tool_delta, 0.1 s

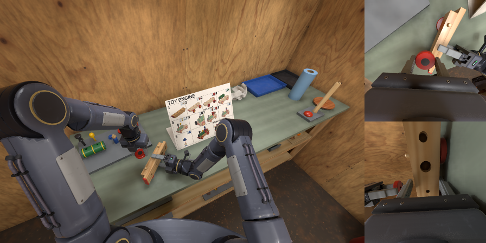R -139 721 408, -93 17 33, 16 99 -6, 66. L -201 631 395, 6 100 -1, 100 -6 -8, 51. Base. Camera 770, 0 72 69, 100 0 0

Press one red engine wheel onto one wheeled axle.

R500500500500500500499 L464517505498499501490 B500500500
